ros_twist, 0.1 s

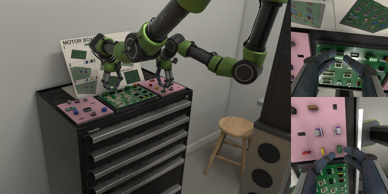R 516 -176 58, -5 1 -100, -99 13 5, 20, tips 0 -19 145, 12 18 147, -12 18 146. L 671 31 54, 0 3 -100, -13 -99 -3, 15, tips 0 17 145, 12 -15 146, -12 -15 147. Base. Camera -286 844 593, 61 -67 -43, -73 -68 3

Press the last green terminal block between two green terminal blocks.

right_twist: {linear: {x: 0.002, y: 0.000, z: -0.046}, angular: {x: 0.00, y: 0.00, z: 0.00}}
right_gripper: {position: 0.020}
right_thumb: {thumb_x: 0.000, thumb_y: 0.000, thumb_z: 0.000}
right_index: {index_x: 0.000, index_y: 0.000, index_z: 0.000}
right_middle: {middle_x: 0.000, middle_y: 0.000, middle_z: 0.000}
left_twist: {linear: {x: 0.001, y: 0.003, z: -0.014}, angular: {x: 0.00, y: 0.00, z: 0.00}}
left_gripper: {position: 0.000}
left_thumb: {thumb_x: 0.000, thumb_y: 0.000, thumb_z: 0.000}
left_index: {index_x: 0.000, index_y: 0.000, index_z: 0.000}
left_middle: {middle_x: 0.000, middle_y: 0.000, middle_z: 0.000}
cmd_vel: {linear: {x: 0.000, y: 0.000}, angular: {z: 0.00}}
